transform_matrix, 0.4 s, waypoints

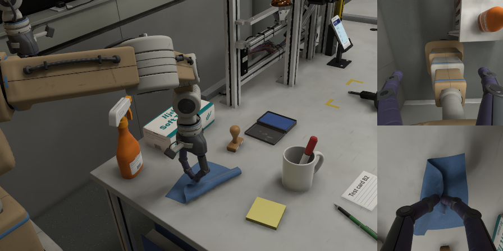R 439 -350 42, 0 0 -100, 3 100 0, 0, tips 0 -8 146, 0 8 146. L 281 46 275, 0 0 -100, 0 -100 0, 126, tips 0 75 146, 0 -74 147. Camera -85 -869 693, 59 59 -55, 66 -75 -9
right matrix: -0.999 0.034 -0.002 0.439 0.034 0.999 0.000 -0.350 0.002 0.000 -1.000 0.042; gripper: 0.000; thumb: 0.000 -0.008 0.146; index: 0.000 0.008 0.146
left matrix: 1.000 0.000 -0.002 0.281 0.000 -1.000 0.002 0.046 -0.002 -0.002 -1.000 0.275; gripper: 0.126; thumb: 0.000 0.075 0.146; index: 0.000 -0.074 0.147

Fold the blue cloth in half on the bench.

right matrix: -0.997 -0.081 0.000 0.436 -0.081 0.997 -0.006 -0.346 0.001 -0.006 -1.000 0.043; gripper: 0.001; thumb: 0.000 0.024 0.125; index: 0.000 -0.034 0.115
left matrix: 1.000 0.000 -0.001 0.281 0.000 -1.000 0.001 0.046 -0.001 -0.001 -1.000 0.275
